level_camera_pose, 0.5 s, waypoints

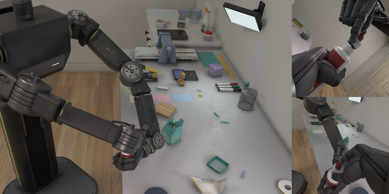R -19 727 749, -34 88 33, 70 0 71, 12, tips 13 22 105, 12 56 105, 6 38 53, -8 35 47, -18 35 43. L -64 792 739, -96 -10 -26, -27 11 96, 0, tips 13 -37 99, 18 -42 102, 4 -35 99, -10 -37 100, -23 -40 90. Camera 1685, 3 57 82, 100 -6 0
R495682437466588533570500571012t500500500i500500500m500500500r500500500l500500500 L484698435404490474473511596000t500500500i500500500m500500500r500500500l500500500

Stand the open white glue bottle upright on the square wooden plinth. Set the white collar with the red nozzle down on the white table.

R495680437466588534570500571000t501514496i502487496m500500501l500499501 Lt502475486i498520488m500501499l502502499
